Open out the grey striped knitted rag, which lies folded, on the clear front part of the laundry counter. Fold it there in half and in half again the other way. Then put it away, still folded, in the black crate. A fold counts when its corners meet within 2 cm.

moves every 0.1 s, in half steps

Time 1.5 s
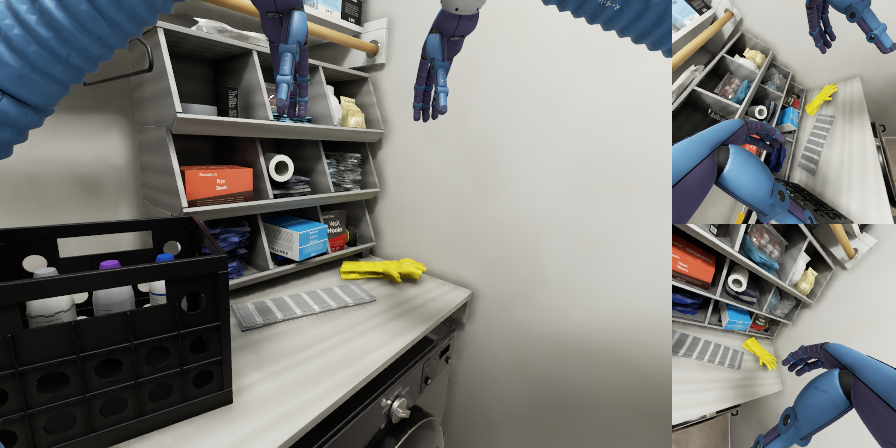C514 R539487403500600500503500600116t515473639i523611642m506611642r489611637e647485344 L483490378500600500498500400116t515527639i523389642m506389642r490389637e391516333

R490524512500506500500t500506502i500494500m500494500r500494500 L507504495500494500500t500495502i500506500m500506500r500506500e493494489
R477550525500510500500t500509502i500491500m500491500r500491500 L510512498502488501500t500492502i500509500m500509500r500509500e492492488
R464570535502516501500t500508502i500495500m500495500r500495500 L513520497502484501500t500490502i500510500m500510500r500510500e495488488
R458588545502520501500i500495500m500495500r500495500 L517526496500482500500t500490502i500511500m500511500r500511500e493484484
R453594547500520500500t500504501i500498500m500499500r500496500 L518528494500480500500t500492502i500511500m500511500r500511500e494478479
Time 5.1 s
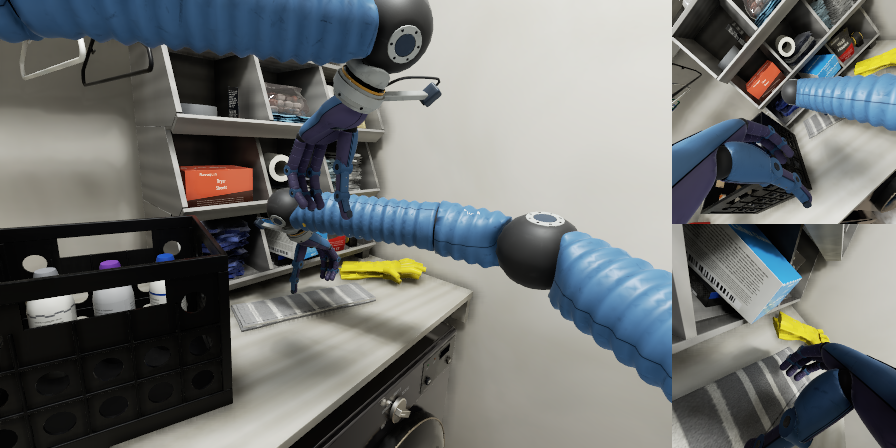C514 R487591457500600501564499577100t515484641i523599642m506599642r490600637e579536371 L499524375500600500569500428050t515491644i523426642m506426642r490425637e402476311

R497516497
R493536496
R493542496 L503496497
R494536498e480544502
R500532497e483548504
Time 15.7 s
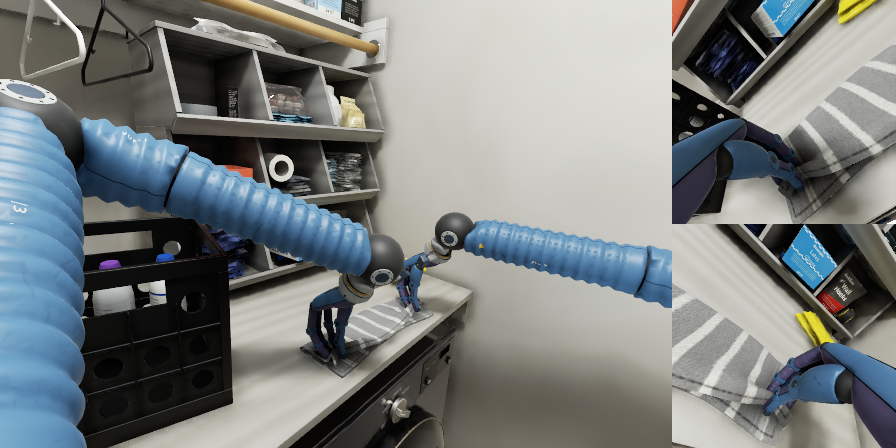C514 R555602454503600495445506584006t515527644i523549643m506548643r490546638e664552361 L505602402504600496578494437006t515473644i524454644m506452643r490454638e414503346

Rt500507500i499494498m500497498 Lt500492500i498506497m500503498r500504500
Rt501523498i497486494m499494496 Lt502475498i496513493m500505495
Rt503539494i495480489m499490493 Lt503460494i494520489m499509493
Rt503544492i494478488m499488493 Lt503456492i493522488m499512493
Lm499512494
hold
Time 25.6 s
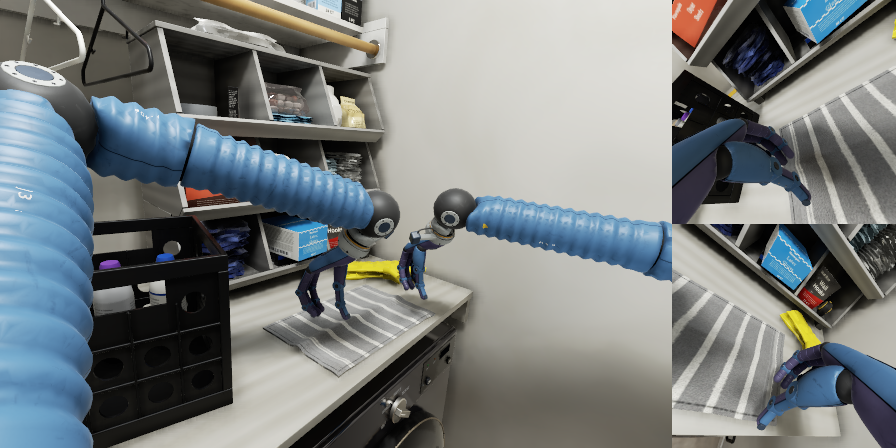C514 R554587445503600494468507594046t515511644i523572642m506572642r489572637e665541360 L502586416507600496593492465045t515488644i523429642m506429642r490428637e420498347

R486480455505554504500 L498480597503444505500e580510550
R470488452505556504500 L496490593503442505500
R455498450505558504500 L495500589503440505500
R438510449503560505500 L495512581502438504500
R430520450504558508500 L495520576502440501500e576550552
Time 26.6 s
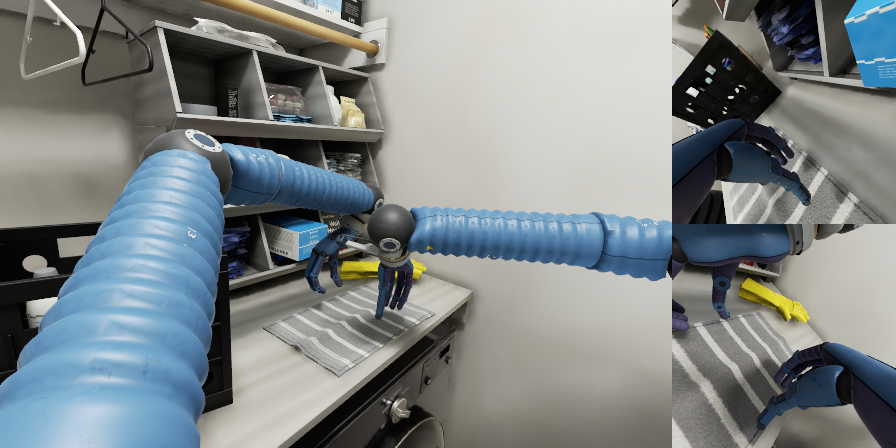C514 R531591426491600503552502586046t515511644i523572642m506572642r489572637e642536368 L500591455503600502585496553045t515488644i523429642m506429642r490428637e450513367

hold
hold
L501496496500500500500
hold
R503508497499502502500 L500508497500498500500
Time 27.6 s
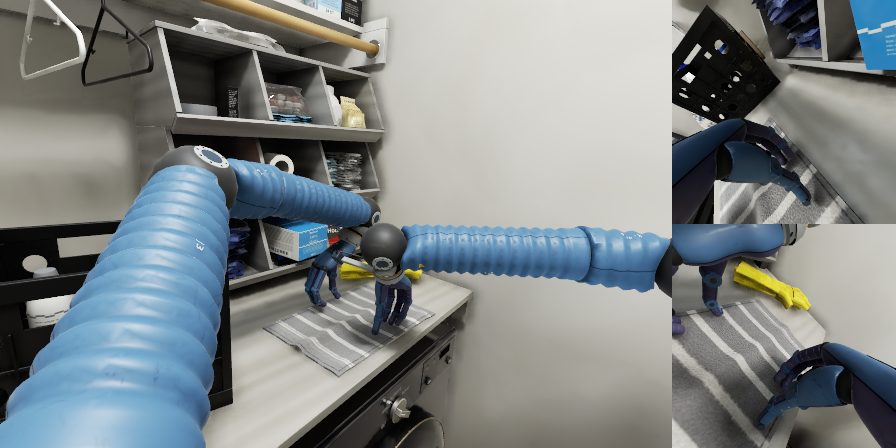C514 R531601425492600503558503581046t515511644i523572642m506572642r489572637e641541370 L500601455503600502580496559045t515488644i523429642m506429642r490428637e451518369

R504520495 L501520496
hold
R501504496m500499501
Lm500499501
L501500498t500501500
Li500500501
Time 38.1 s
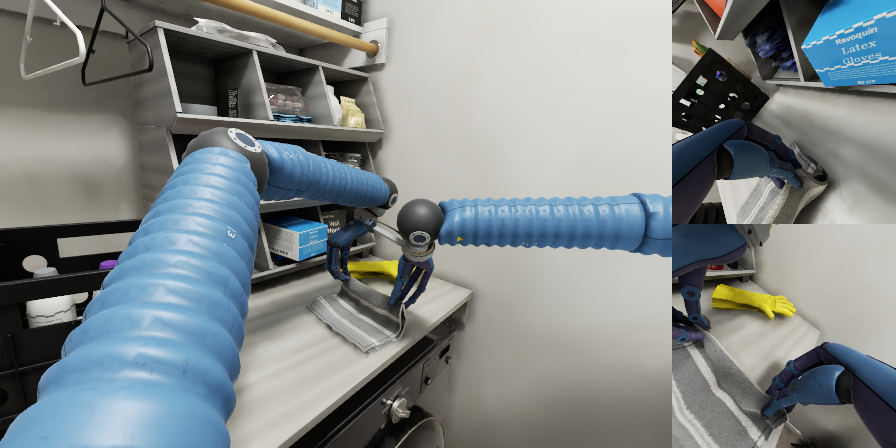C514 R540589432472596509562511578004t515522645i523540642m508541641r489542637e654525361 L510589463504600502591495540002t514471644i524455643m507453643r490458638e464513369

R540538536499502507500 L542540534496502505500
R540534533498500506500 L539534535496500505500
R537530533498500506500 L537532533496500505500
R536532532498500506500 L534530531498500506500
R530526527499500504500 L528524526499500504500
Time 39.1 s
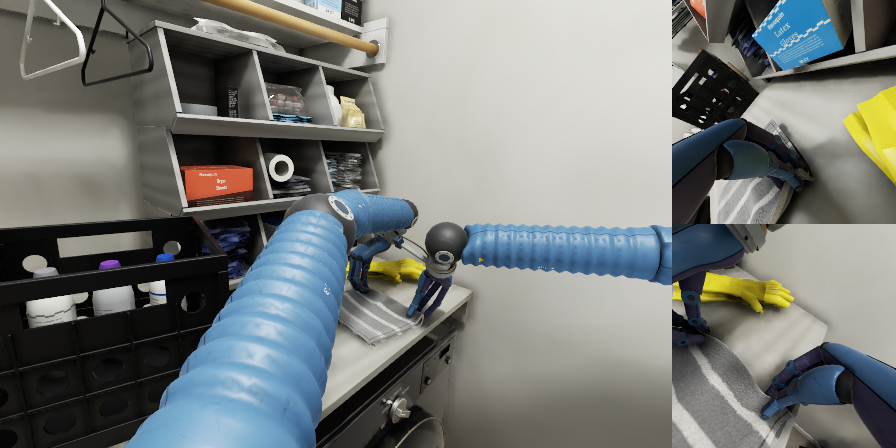C514 R554602445465594507562517577004t515522645i523541642m508541641r489542637e664536359 L524601476498600497592503540001t513470644i524455643m505453643r490458638e494534376

Rt503541494
R500498497
hold
R497498497e491500505 L494498498
R494498501 L491500498
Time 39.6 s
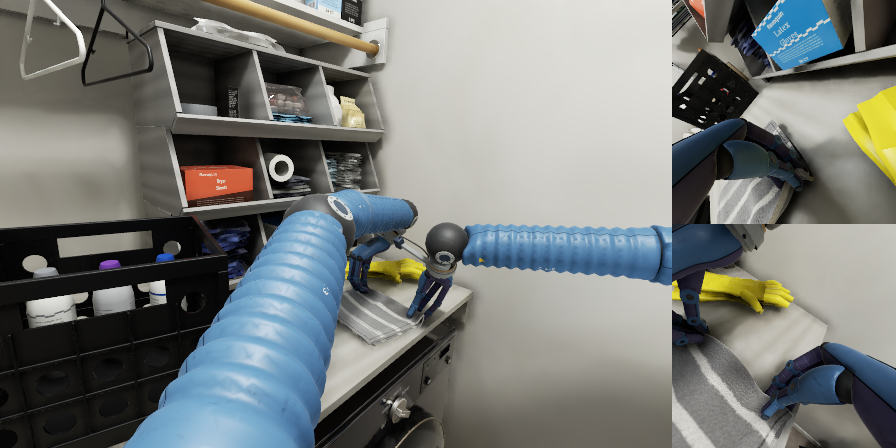C514 R554602444465594507562517577004t515522645i523541642m508541641r489542637e664536359 L524602476498600497592503540001t513470644i524455643m505453643r490458638e494534376

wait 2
R497498497
hold
Rm497489494
Rt502535497i495487492m497494496r500503500 Lt504465495i495516491m500509494r500497500
Rt501517500i499503498m498506499r500510500 Lt503486499i498500496m500497497r500490500
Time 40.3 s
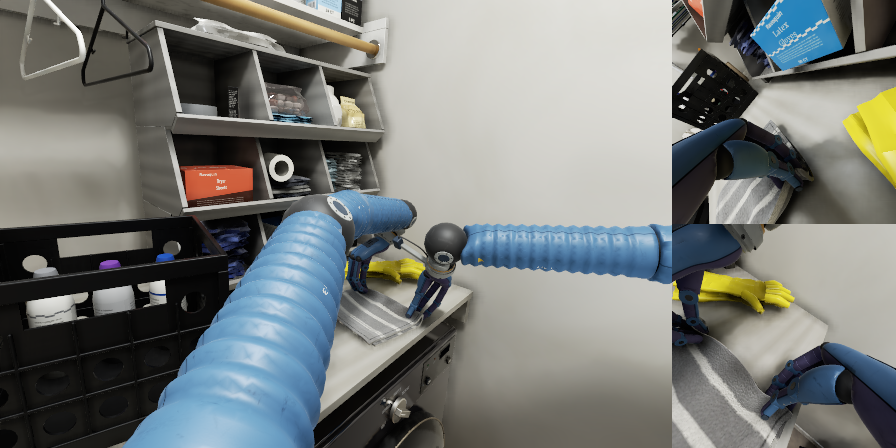C514 R553602445465594507562517577004t515522645i523541642m508542642r489543637e663536360 L523602476498600497592503540001t513470644i525456643m506453643r490458638e493534376

Rt500501500i500519501m499516500r500514500 Lt502506501i499485500m500486499r500486500
Rt500494499i501520500m499520500r500518500 Lt501513500i498482500m500485499r500482500
Rt499490498i499518499m499517500r500514500 Lt502517500i498484500m500487500r500486500
R498498496t499491499i499508500m499508501r500508500 Lt500509499i498491500m500494500
Rt500494499i499502500 Lt500502500i499498500m500499500
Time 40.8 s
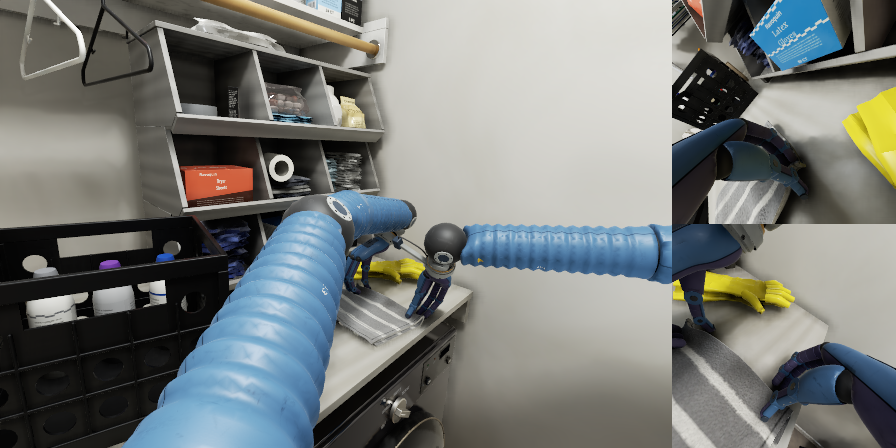C514 R553603445465594507562517577031t515520644i523566642m506565642r489564637e663536360 L523602476498600497592503540032t515482644i523435642m506435642r490436638e493534376

Ri500498500m500499500
hold
Rt499497499i500499500
hold
Rt499498499
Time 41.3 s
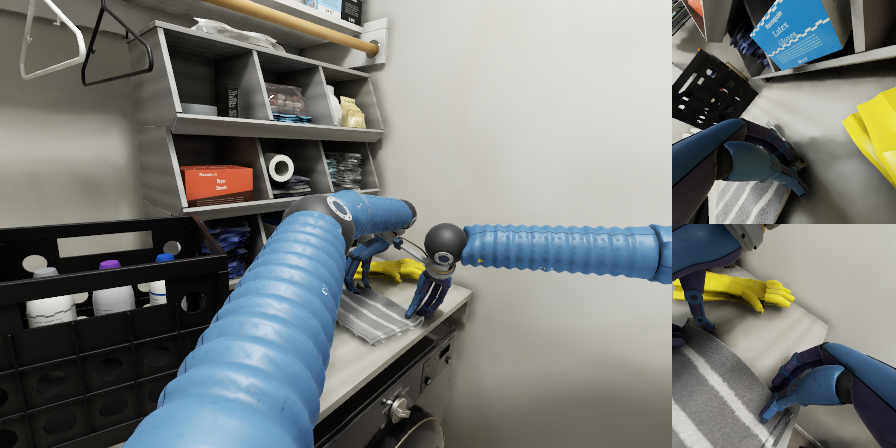C514 R553603445466594507562517577031t515518644i523564642m506564642r489564637e663536360 L523602476498600497592503540031t515482645i523436642m506436642r490435638e493534376

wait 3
R496494499 L497496495
hold
Rt500499500
Rt500499500
Rt500501500
Rt500501500
R500490497t500497500i500503500m500503500r500503500 L498490496t500503500i500497500m500497500r500497500
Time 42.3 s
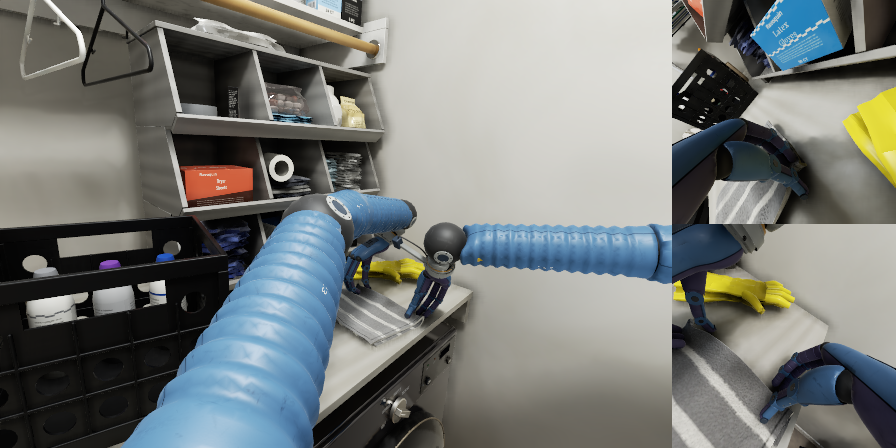C514 R553602445465594507562517577030t515519644i523564642m506564642r489565637e663536360 L523602476498600497592503540031t515482645i523436642m506436642r490435638e493534376

R508470499t500493500i500507500m500506500r500507500 L500470497t500506499i500493500m500494500r500494500e519524502
R515452504501496498500t500490499i500510500m500509500r500510500 L498450493500504500500t500509499i500491500m500491500r500491500e504508498
R520442511502482494500t500489499i500511500m500510500r500511500 L489444475503518500500t500511499i500490500m500490500r500490500
R517440517505466491500t500491499i500508500m500509500r500508500 L483442458505532497500t500510499i500492500m500491500r500491500
R512446520507454488500 L476448444507542495500
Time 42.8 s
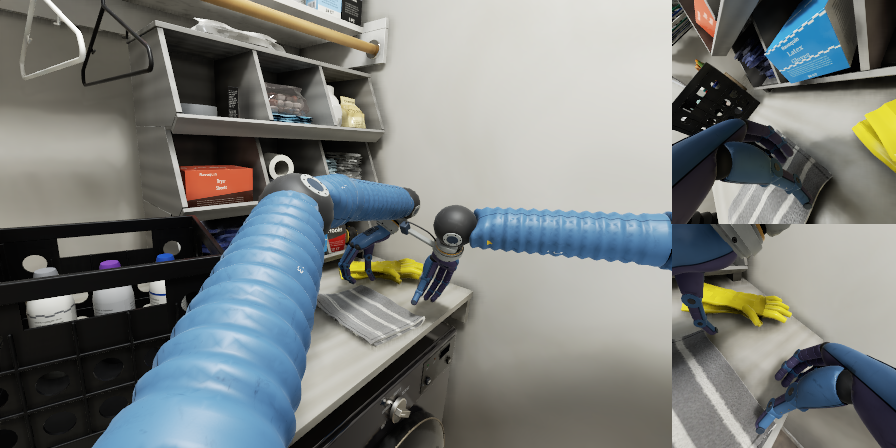C514 R557592447468595505552513584056t515506644i523577642m506577642r489578637e666531357 L522591473498600499596502528056t515494644i523423642m506423642r490423638e482524374

R508462522508446484500i500502500r500502500 L474462434507550495500
R502474525510442485500 L472474430508554496500e388430463
R493480525509440489500 L472480427509558495500e389438458
R477486522508438494500 L473486429508558494500e389454456
R459494518507436498500 L472494430507560495500e391474457
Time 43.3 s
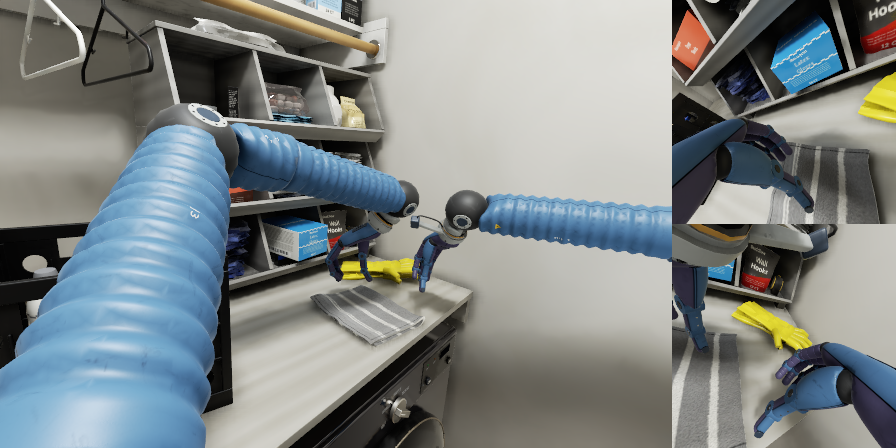C514 R557585454479598498503503600061t515504643i523579642m506579642r489580637e668532356 L516585456503600507598498479060t515496643i523421642m506421642r490420638e450504363

R440502516503436505500 L472502433508560496500e395486458
R426508514501436508500 L474508437509558495500e398496457
R424512510500442510500 L476510444507552495500e410504462
R432512507500452510500 L480510452505546497500e423512468
R449508505498464509500 L486506463505536497500e443512474
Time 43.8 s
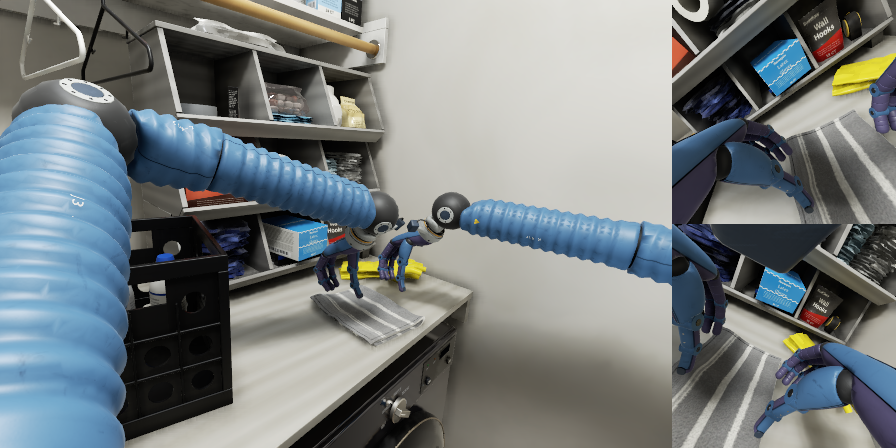C514 R540588457477596487451500587061t515504643i523579642m506579642r489580637e658543363 L510587441511599511575499434060t515496643i523421642m506421642r490420638e424501351

R466504503499474507500 L492504472504524498500
R484500500500486503500 L497500485501512498500
hold
L503496497
hold
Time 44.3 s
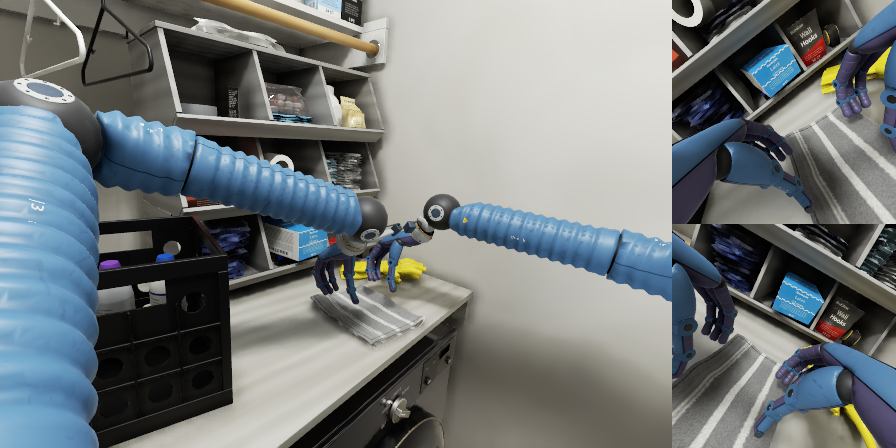C514 R535589457476596483441500581061t515504643i523579642m506579642r489580637e654548366 L509588437513598511567499426060t515496643i523421642m506421642r490420638e418502347

R501498496
hold
hold
L503496500
R505496497 L504496501
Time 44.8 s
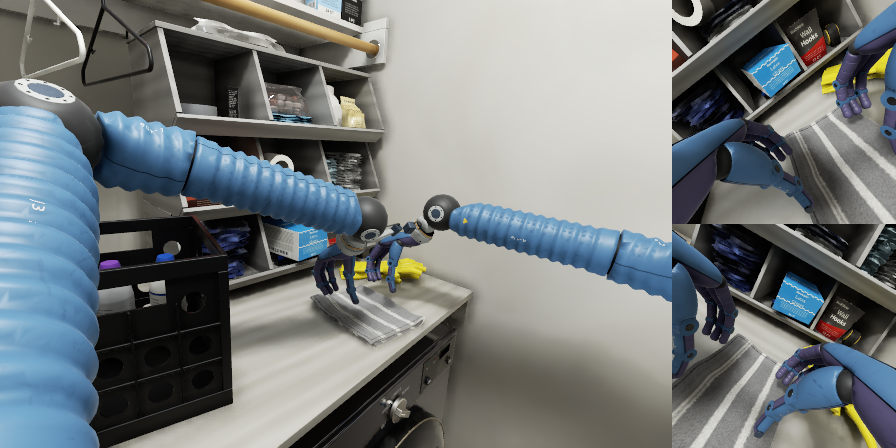C514 R535589457476596483441500581061t515504643i523579642m506579642r489580637e654548366 L509588438513598511567499426060t515496643i523421642m506421642r490420638e418502348

hold
hold
L503496497
hold
R503498497 L503498497
R511516493499502502500 L508514494
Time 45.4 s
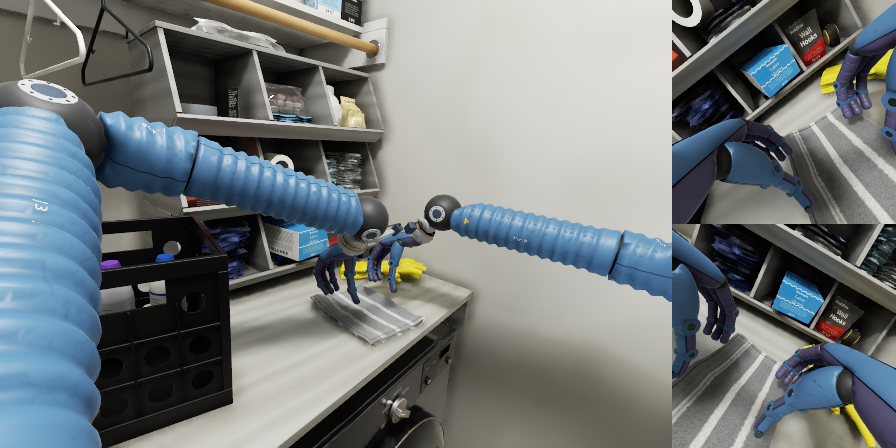C514 R535589457476596483441499581061t515504643i523579642m506579642r489580637e654548365 L509589438513598511567499426060t515496643i523421642m506421642r490420638e418502348

R520536488500504503500 L519536490501502498500
R524548486500506503500 L523548488
R523544488499506502500 L522546489503502500500e516520521
R513540490499504502500 L515542491503502500500e513518519
R505532494 L508536494e510520516
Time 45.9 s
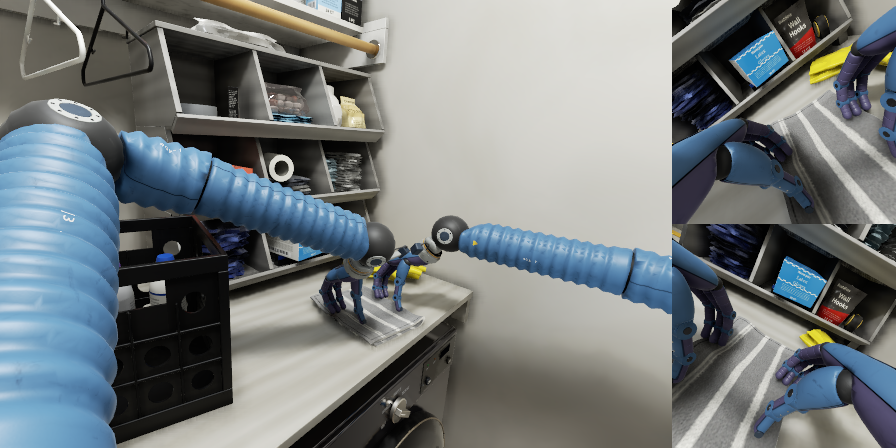C514 R540601455474595484445499583061t515504643i523579642m506579642r489580637e660553363 L514601436514598512566500425060t515496643i523421642m506421642r490420638e421506352

R507520504 L504522501
R514510509 L511510509
R526504519 L523504519
R534504528 L534504528
R540504533 L540504533t501500500
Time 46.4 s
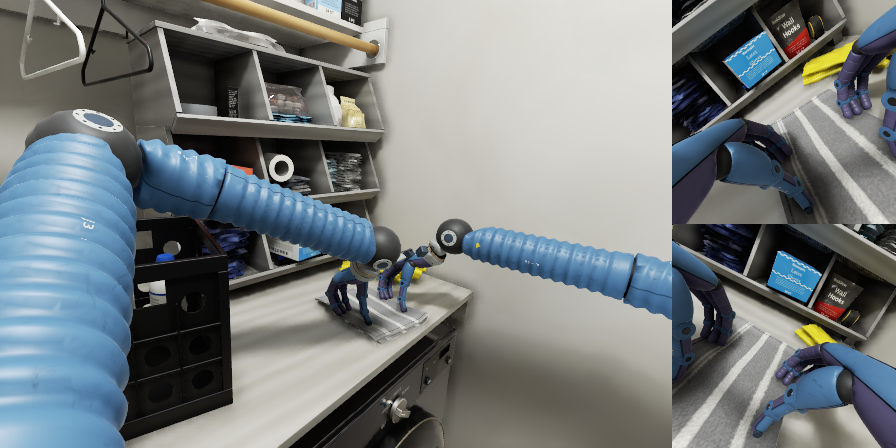C514 R545603459474595484445499583061t516503643i523579642m506579641r489580637e661556363 L519603440514598512566500425060t514496643i523422642m506421641r490420638e425509355

R540504533t498501500m499501501 L540504533m501500501e545510527
R540504530t497501500 L540504530e548510527
R538504529 L538504529m501500502e548512527
R537504528 L535504526
R531504525t497501500m499501502 L531504525t502500500
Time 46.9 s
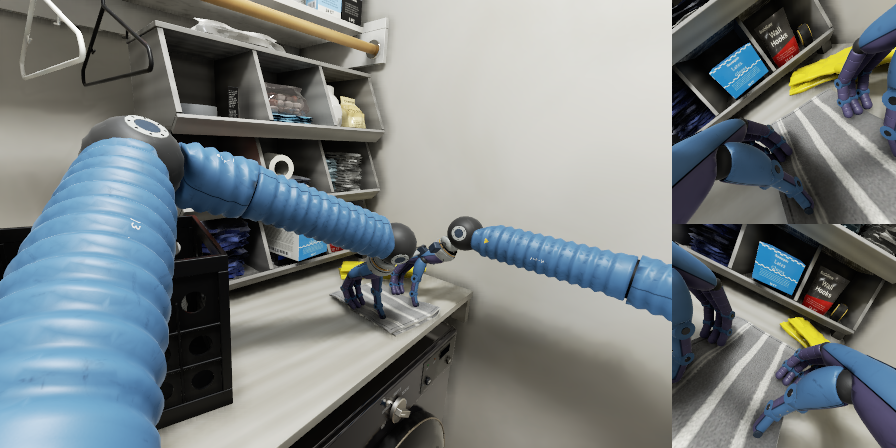C514 R554603467473595484445499583061t516503643i523579642m506579642r489580637e661558363 L528603448514598512566500425060t514496643i523422642m506422642r490420638e436510361

R519504515t497501500 L520504516m500499501
R508504506 Lm500498501
Rt497501500 Lr499500499
Rm500502501
hold
Lm500497501r500500501
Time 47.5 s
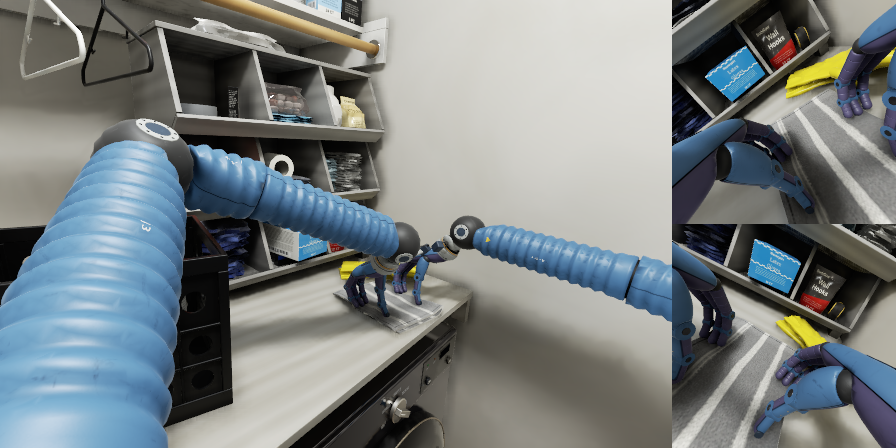C514 R556603469474595484445499583060t515503643i523579642m506578642r489580637e661558363 L529603450514598512566500425060t515496643i523422642m506422642r489420637e438510362

R497504495m499503501 L497504495
R483504483 L484504485
R470504473t498501500e491498505 L470504473t499500500m499497501
R460504467t500501500m500502500e491496505 L460502467
R455504463t501501500 L457502467t497500500r501500500
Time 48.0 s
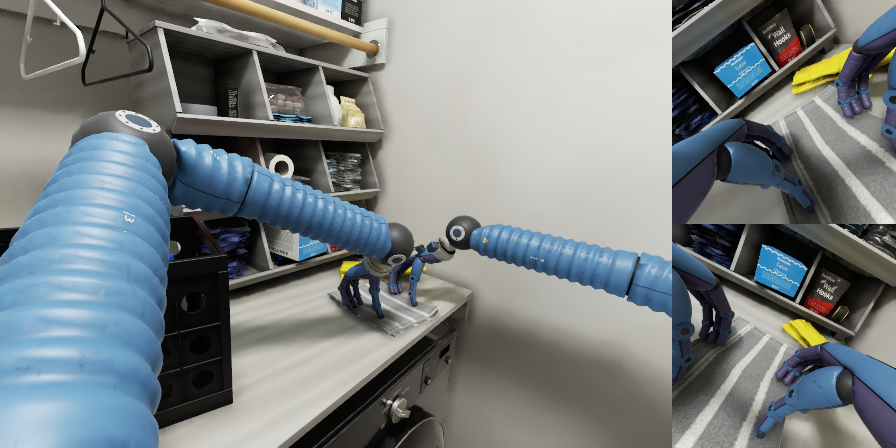C514 R550603464474595484445499583060t512504643i523579642m505580642r489580637e661556363 L524603445514598513566500425061t516496643i523421642m506420643r489420638e433508360

R455508463t502500500m501501500 L455508466t498500500e464510484
R461494468m501501501 L461494468m499499501e470492483
R469480477t502500500m501500501 L472480477t497499500
R479464488t502500500 L482464488r499500500
R480444499500496500500t501499500m500499500 L483442502m500501500
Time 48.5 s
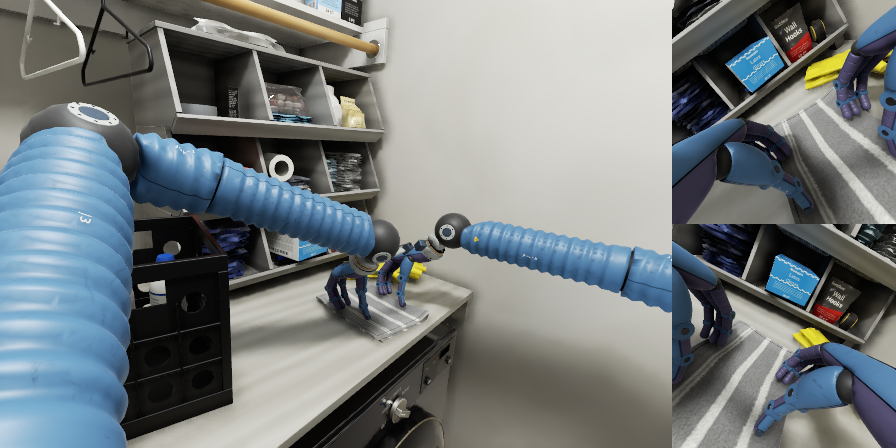C514 R542598459474595484444499583060t515505643i523579642m506581643r489580637e660553363 L516598440515598512566500425061t514496643i523422642m506419643r490420638e424507354

R479438506501494498500m500498500 L482438509499498502500t501500500
R478446508501494498500 L484444510497498503500e504482493
R482462506501494498500 L488460508e505488497
L495480503e504498501
R498492499
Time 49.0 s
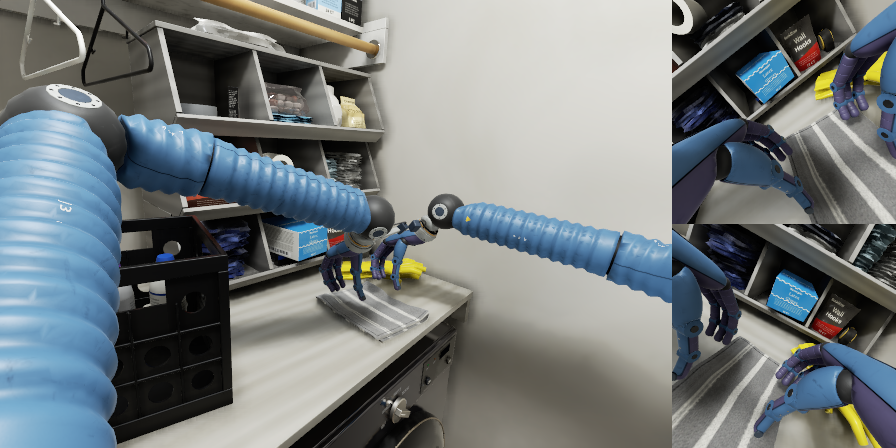C514 R538589461476596483441500580060t515504643i523579642m506579643r489580637e654549366 L513588443513598511567499426061t515496643i523421642m506420643r489420638e423503351

L501496498500500500500
hold
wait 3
L501496496
hold
hold
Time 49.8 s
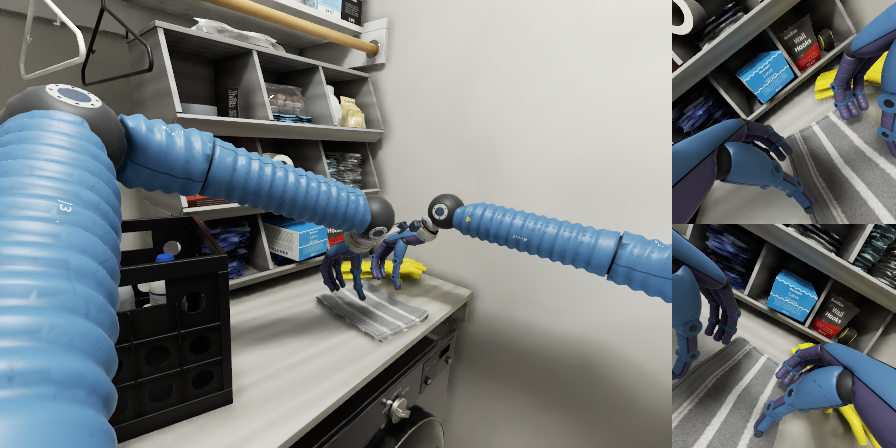C514 R538589461476596483441499580060t515504643i523579642m506579643r489580637e654549366 L513588442513598511567499426061t515496643i523421642m506420643r489420638e423503351

R504514498500502500500 L504514498
R507532501 L507532498500502500500
R507542504500502500500 L508544499500504500500
R506542502500502500500 L507542501500504500500e510524519
R506536499 L506536499e513518516
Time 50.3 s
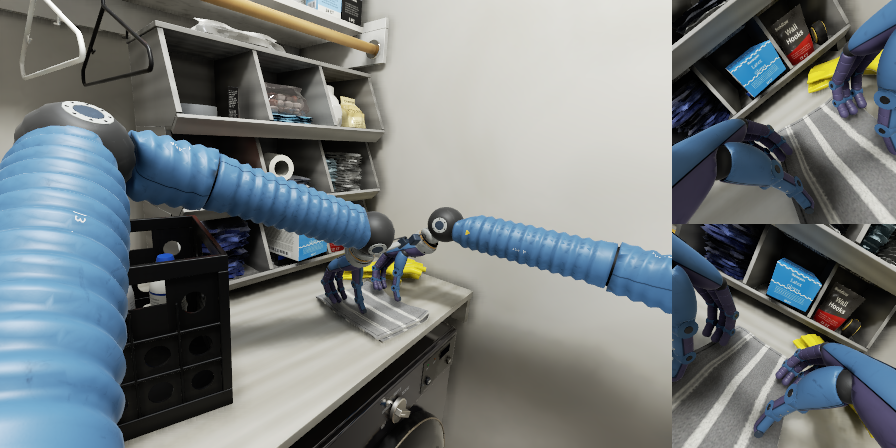C514 R540598462476596483442500581060t515504643i523579642m506579643r489580637e654553366 L514598443513599511565499424061t515496643i523421642m506420643r489420638e424507353

R503528497 L504528498e509520515
R501524496 L501526496e507520514
R500520497 L500520497
Rm500500499 L500510497
R501508496 Lm500501500
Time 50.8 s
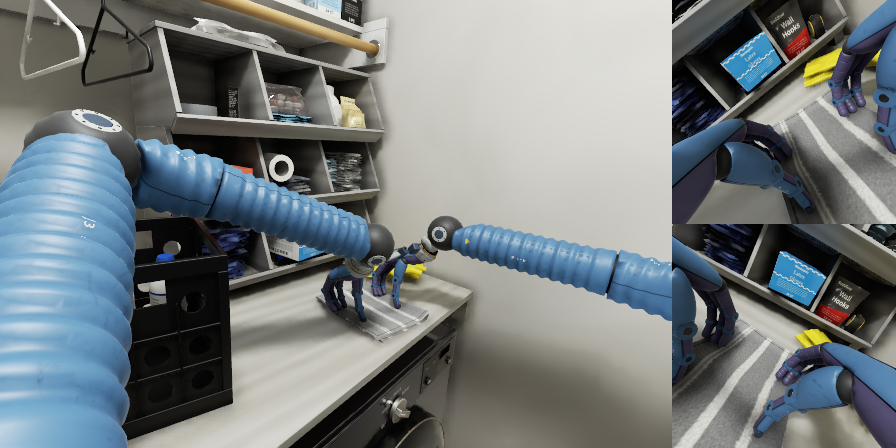C514 R540602462476596484442499582061t515503643i523579642m507579641r489580637e655555366 L515602443514598511565500424061t515496643i523421642m506420642r489421638e424509355

Rm499501500 Lm500501500
hold
Rm499500501 Lm500501500
hold
hold
Rm499500502 L501504498m500501500
L501506498
Rt499500500
Rr500500501
Li500499500
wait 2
Rt500503500i500497500m500497500r500496500 Lt500496500i500503500m500503500r500504500
Rt500505501i500495500m500495500r500494499 Lt500495500i500505500m500505500r500505500
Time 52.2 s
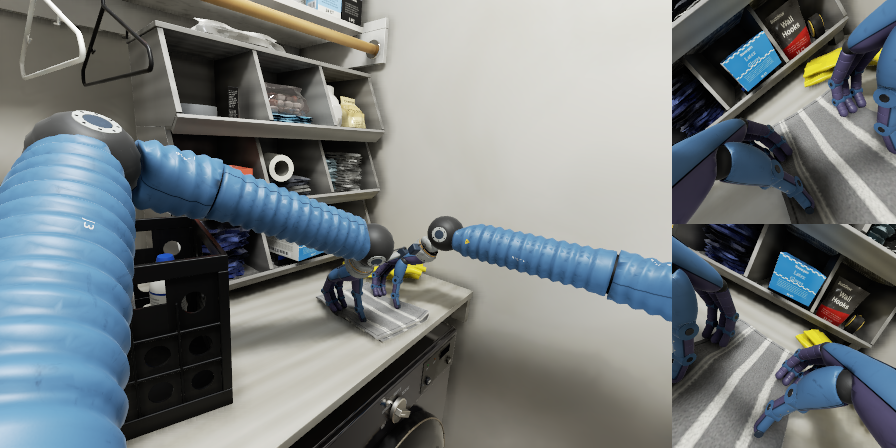C514 R540602462476596484442499581059t515504643i523577642m506578642r489578638e655556366 L515603443514598511565499424059t515496643i523423642m506422641r489423638e424509355

Lr500505500
Rt500505500i500495500m500495500r500495500 Lt500495501i500505500m500504501r500505500
Ri500495500m500496500r500495500 Lt500495501i500505500m500504501r500505500
Rt499505500i500495500m500496500r500495500 L498504499500500500500i500505500m500504500r500505500
Rt499505500i500495500m500496501r500495500 Li500505500m500505500r500505500
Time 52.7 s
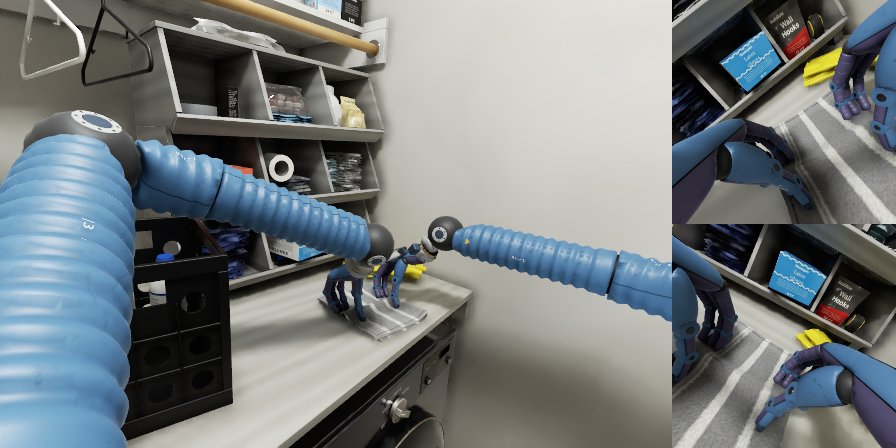C514 R540603462476596484442499581047t516509644i523569642m506572641r489570637e655556366 L515603443514598511565499424049t515493644i523430642m506428641r489431638e424509355

Rt499505500i500495500m500496501r500495500 Li500505500m500504500r500505500
Rt499505500i500495500m499496501r500495500 Li500505500m500504501r500505500
Rt499505500i500495500m499496500r500495500 Li500505500m500504501r500505500
Rt499505500i500495500m500496500r500495500 Lt499500500i500505500m500504501r500506500
Rt499505500i500495500m500496501r500495500 Li500505500m500505500r500506500
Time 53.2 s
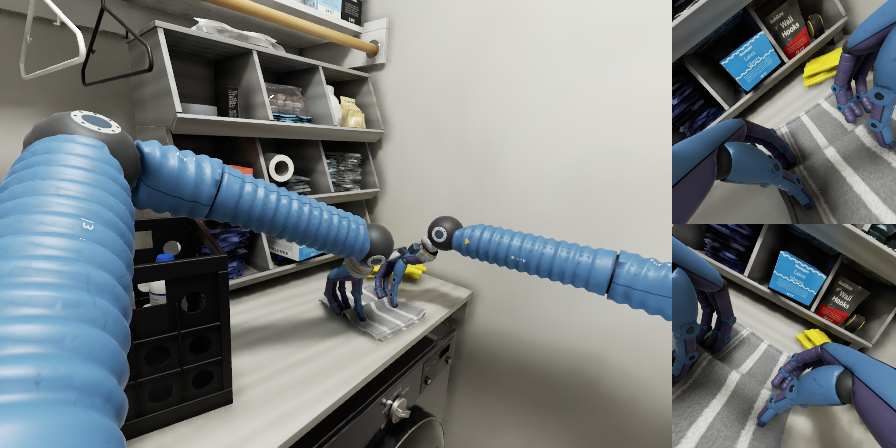C514 R540603462476596484442499581035t516514644i523562642m506567641r489562637e655556366 L515603443514598511565499424043t515493644i523437642m506435642r489439638e424509355

Rt499505500i500495500m500496501r500495500 Li500505500m500505500r500506500
Rt499500500i500495500m500496501r500495500 Li500506500m500505500r500506500
Ri500495500m500496501r500495500 Li500506500m500504501r500506500
Ri500494500m500496501r500495500 Li500506500m500504501r500506500
Ri500494500m500496501r500495500 Li500506500m500504501r500506500
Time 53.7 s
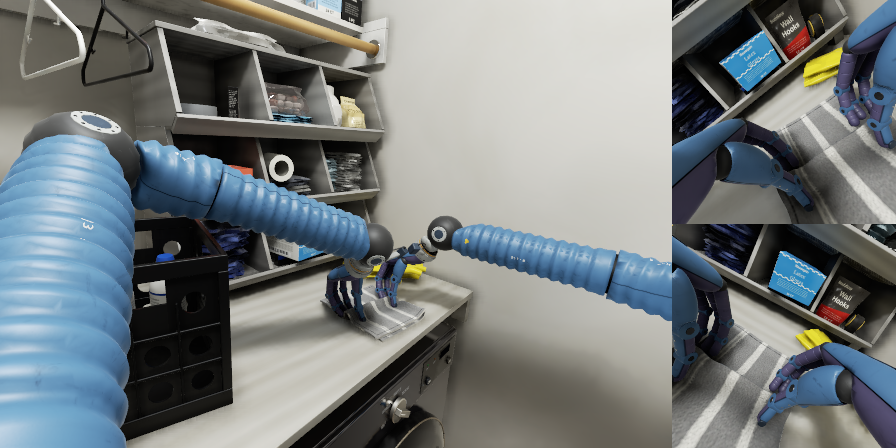C514 R540602462476596484442499581028t516514644i523554643m506560642r490555638e655556366 L515603443514598511565499424036t515494644i523445643m506442642r489448638e424509355

Ri500494500m500495500r500495500 Li500506499m500505500r500506500
Ri500494499m500495500r500495500 Li500507499m500505500r500506499
Ri500494499m500495500r500494500 Li499506499m500505500r500506499
Ri500494500m500496501r500494500 Li499505500m500504500r500505500
Ri500495500m500496501r500494499 Li500505500m500504501
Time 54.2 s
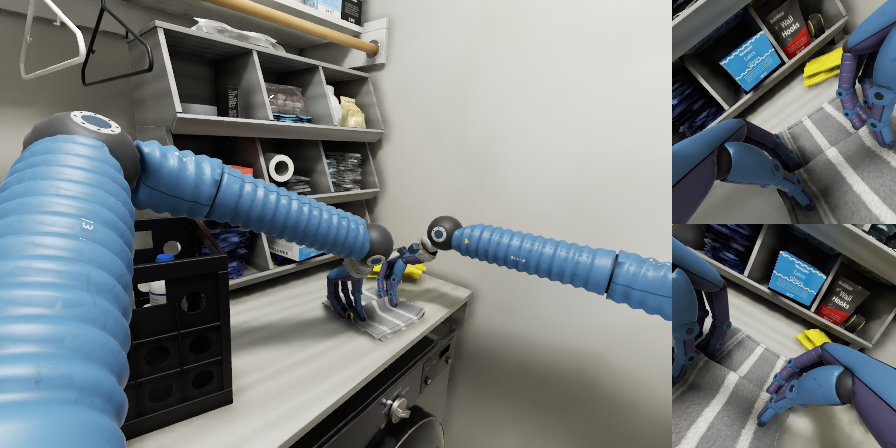C514 R540602462476596484442499581021t516514644i524546643m506554642r489547638e655556366 L515603443514598511565499424028t515494644i523454642m506450641r489457638e424509355

Ri499494500m500496501r500494499 Li500505500m500504501
Rm500495500 Li500505500m500504501
Rt499500500m499495500r500497500 Lm500505500
Rt499508501i498495497m499498499 Lm500505500
Rt500524501i496488493m499495497 Lt500493501i498504498m499501499
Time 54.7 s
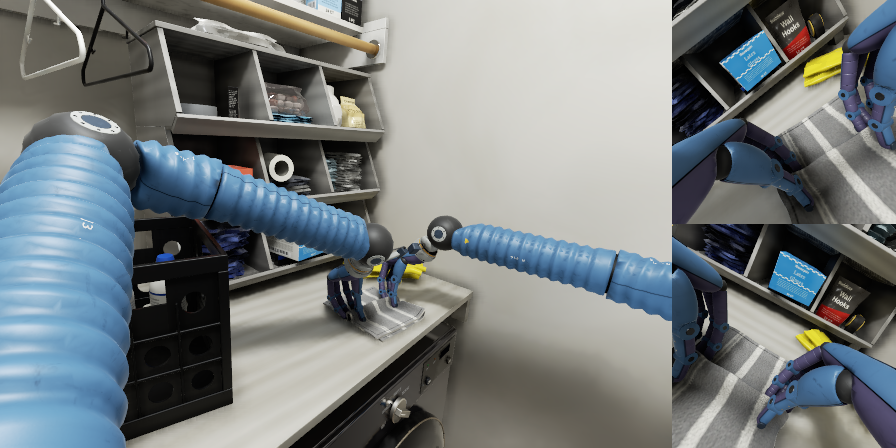C514 R540602462476596484442499581018t515513644i523542643m506550642r489542638e655556366 L515603443514598511565499424022t515494644i523459643m506457642r489458638e424509355

R503508497t501540499i494482489m500492495 Lt500477502i496511494m499504497
Rt502544497i494481488m500491495 Lt501462501i494517490m499508495
Rt502542496i493480488m500492497 Lt501458499i494517489m500509495
Rt502541496 Lt502459499m500509496
Rm499493497 L497506500t502460498m499509496
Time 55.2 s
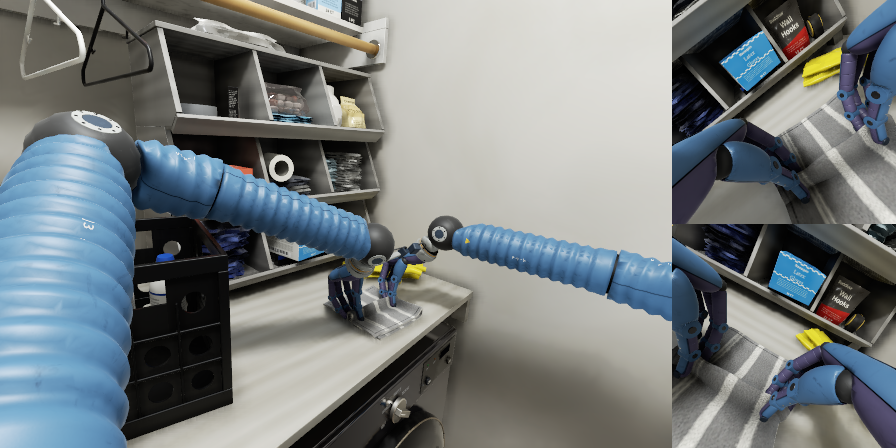C514 R540602462476596483442500582009t516520645i524542642m506545639r489543638e655556366 L515603443514598510565499424010t514485645i522462641m507460640r489458638e424509355

Rt502541495m499493497
Lt503460497m498510496
hold
Rm500492497
Lm503508496
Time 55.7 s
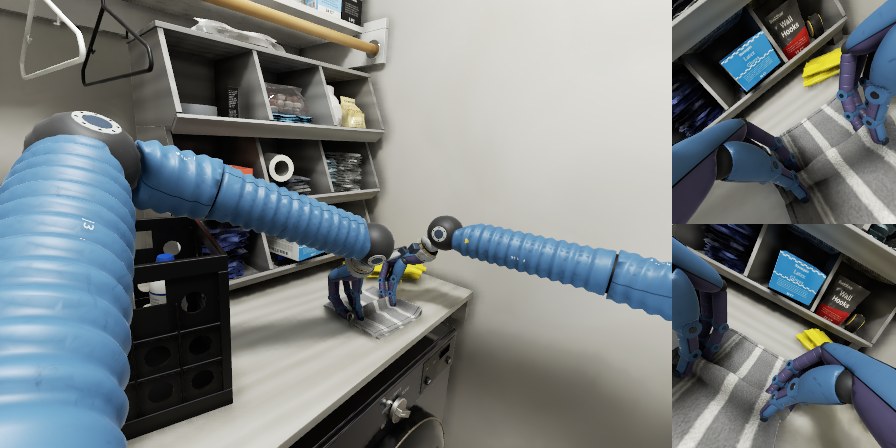C514 R540602462476596483442500582008t516520645i524542642m506545639r489542638e654556366 L515603443514598510565498424009t514485645i522462640m503461640r489459638e424509355

R500504500 L496502499t503460498
R497484503 L493482502
R494460508 L490458510
R486432514t502541495m499491496 L484430516t502461497e499478489
R482416519 L482414519e500470484
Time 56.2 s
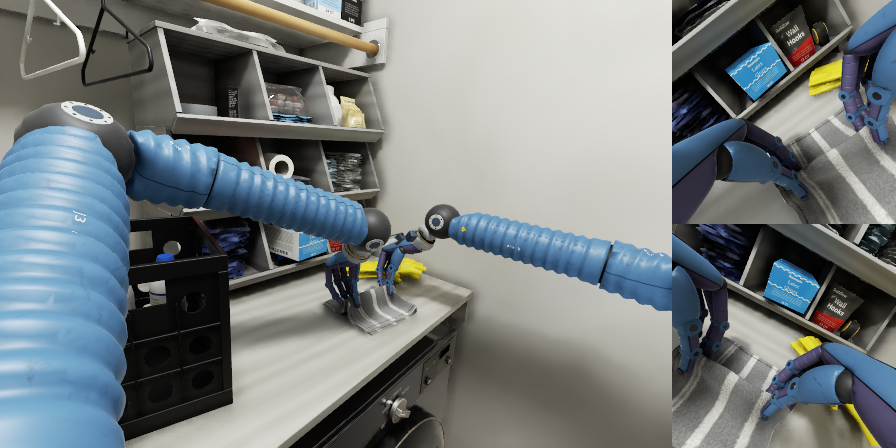C514 R538596465476595483442500582007t515521645i524542642m506545640r489543638e652553367 L513596446514599510565499424008t514483645i522461641m508460641r489458638e423507353

R476412527 L475412524e499476486
R472420534 L471420533t503461497e496488492
R469430541 L467430540e498494496
R469440541 L469438541e501494498
R475454531 L475454531
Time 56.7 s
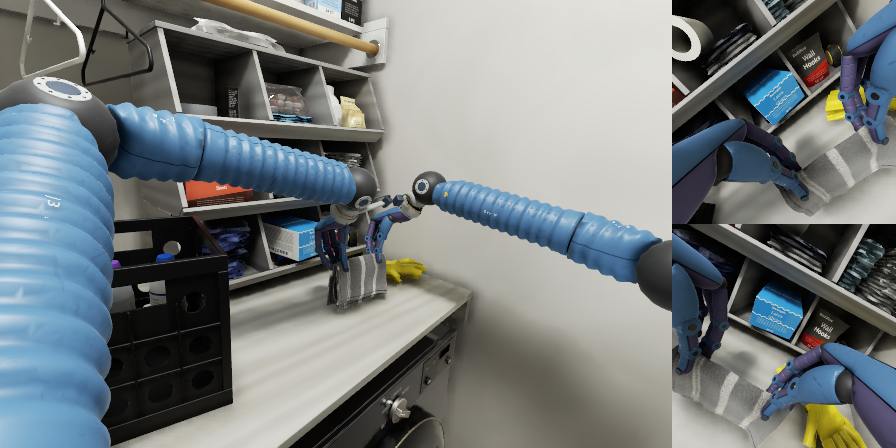C514 R530576475476596483442500581007t515522645i524542642m505545640r489543638e636544371 L505575456514598510565499424008t514483645i522461641m508460641r489458638e422501349

R485464519 L484466520
R495480506 L494480508
L501488498
hold
hold
